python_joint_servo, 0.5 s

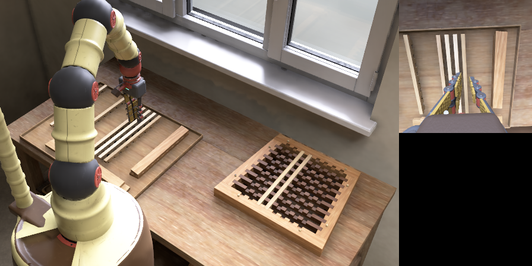R joints -29 25 35 83 -1 36 31, 554 284 117, 0 -1 -100, -3 -100 1, 20. Torso joints 259. Base. Camera -485 -761 1388, 59 43 -68, 58 -81 0
arm.servo_j([-0.499, 0.443, 0.618, 1.443, -0.010, 0.635, 0.532])
arm.gripper.move(0.020)
torso.move(0.259)
base.move(0.000, 0.000, 0.000)

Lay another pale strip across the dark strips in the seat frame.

arm.servo_j([-0.630, 0.540, 0.595, 1.350, 0.004, 0.650, 0.653])
